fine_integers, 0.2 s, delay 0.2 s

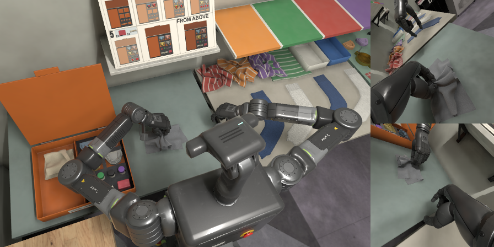R 374 -203 904, 5 5 -100, 77 64 7, 28, tips 15 17 125, 15 76 125, 6 43 74, -10 40 66, -21 40 59. L 434 52 847, 1 -1 -100, 7 100 -1, 1, tips 16 -40 123, 20 -56 125, 4 -56 125, -12 -52 122, -28 -54 109. Base. Camera -114 215 1901, 46 -23 -86, -34 -94 7
37440,-20275,90379,13217,28158,993,2759,1528,1733,12477,1486,7636,12521,644,4350,7433,-1017,4047,6586,-2119,3955,5937,43356,5221,84692,1160,31337,-102,65,1645,-4045,12269,2023,-5622,12474,443,-5598,12451,-1243,-5155,12210,-2751,-5372,10921,0,0,0

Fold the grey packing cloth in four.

37428,-20267,90380,13216,28157,996,2733,1540,1766,12439,1542,7572,12540,649,4353,7383,-1022,4056,6522,-2086,3957,5935,43364,5295,85002,1159,31419,-61,0,1736,-5534,11663,1993,-4689,12133,465,-5159,12261,-1242,-5220,12203,-2744,-5368,10922,12,3,-1
